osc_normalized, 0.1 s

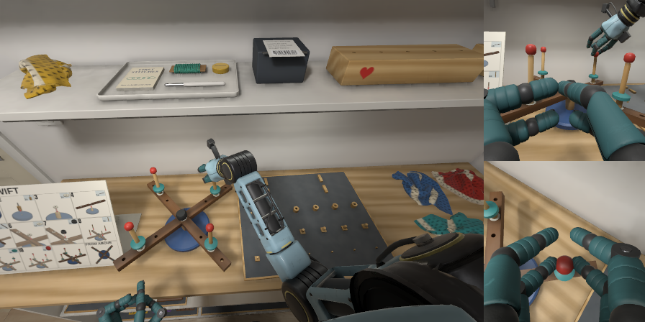R 586 -121 214, 71 18 -68, 25 -97 0, 11, tips 19 -14 131, 19 14 131, -19 16 132, -19 -15 131. L 319 135 192, 89 -43 16, -43 -90 0, 0, tips 1 0 133, 19 -13 105, -19 -13 106, -19 13 105. Base. Head -24 46. Camera 124 -32 724, 64 -28 -72, -41 -91 0

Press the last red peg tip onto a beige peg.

[0.001, 0.001, 0.016, 0.000, 0.000, 0.000, 0.80, 0.000, 0.000, 0.000, 0.000, 0.000, 0.000, 0.000, 0.000, 0.000, 0.000, 0.000, 0.000, 0.002, 0.000, -0.001, 0.000, 0.000, 0.000, 0.99, 0.000, 0.000, 0.000, 0.000, 0.000, 0.000, 0.000, 0.000, 0.000, 0.000, 0.000, 0.000, 0.000, 0.000, 0.000, 0.000, 0.000]
